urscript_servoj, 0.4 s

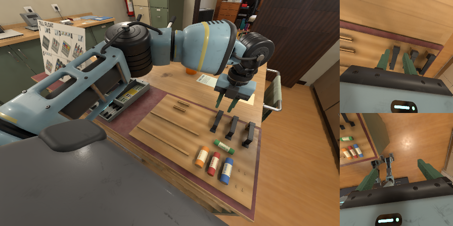R joints 26 127 37 125 138 -90 49, 322 -288 257, 0 0 -100, 0 -100 0, 110. L joints 130 9 -98 71 -78 88 61, 575 23 74, 0 0 -100, 1 -100 0, 36. Torso joints 378. Base. Head 32 49. Camera 191 41 397, 56 35 -75, 52 -85 0
servoj([0.4521, 2.2171, 0.6416, 2.1866, 2.4035, -1.5758, 0.8565]) # right
rq_move(0) # right
servoj([2.2685, 0.1639, -1.7100, 1.2341, -1.3547, 1.5289, 1.0585]) # left
rq_move(171) # left
set_torso([0.378])
set_base([0.000, 0.000, 0.0000])
set_head([0.5510, 0.8505])

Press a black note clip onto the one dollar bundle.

servoj([2.2496, 0.1652, -1.7232, 1.2457, -1.3759, 1.5062, 1.0673]) # left
rq_move(180) # left
set_head([0.5490, 0.8503])
